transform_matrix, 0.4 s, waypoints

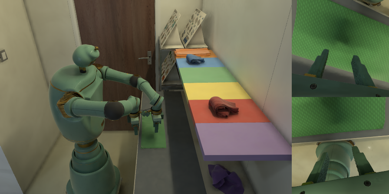R 403 -95 914, 2 3 -100, 21 -98 -3, 48. L 528 -67 917, -4 2 -100, -22 98 2, 48. Base. Camera 607 -1175 1767, -11 87 -49, 99 10 -3
right matrix: 0.978 0.207 0.023 0.403 0.206 -0.978 0.035 -0.095 0.030 -0.029 -0.999 0.914; gripper: 0.048
left matrix: -0.975 -0.220 -0.040 0.528 -0.221 0.975 0.015 -0.067 0.036 0.024 -0.999 0.917; gripper: 0.048
base: 0.000 0.000 0.000

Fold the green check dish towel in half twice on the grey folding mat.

right matrix: 0.975 0.221 0.022 0.403 0.220 -0.975 0.035 -0.095 0.029 -0.029 -0.999 0.914
left matrix: -0.974 -0.222 -0.040 0.528 -0.222 0.975 0.013 -0.068 0.036 0.021 -0.999 0.917
base: 0.038 -0.016 -0.064
